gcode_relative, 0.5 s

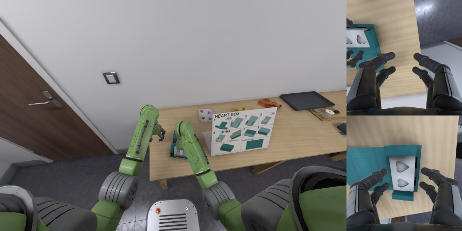R 431 -77 48, 0 0 -100, -98 18 0, 72, tips 18 -44 146, 18 44 146, -18 44 147, -18 -44 147. L 497 83 123, 8 -2 -100, 20 98 0, 39, tips 18 27 147, 18 -28 147, -18 -28 147, -18 28 147. Base. Head -3 49. Camera 110 -5 777, 65 -4 -76, -6 -100 0

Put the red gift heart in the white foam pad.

T1 G91 G1 X-10.9 Y-15.8 Z80.8 A0.0 B0.0 C0.0 S72.4
T2 G91 G1 X0.0 Y0.0 Z0.0 A0.0 B0.0 C0.0 S39.2
